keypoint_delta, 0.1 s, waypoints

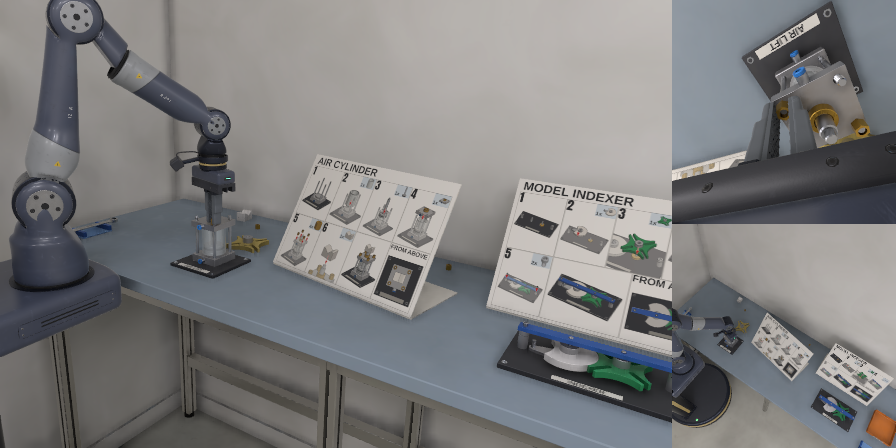R -273 393 1275, 0 100 0, -72 0 69, 12. Base. Camera 523, 1 30 96, 100 -5 0

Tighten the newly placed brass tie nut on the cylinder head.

R500500500475499503524499499 B500501500
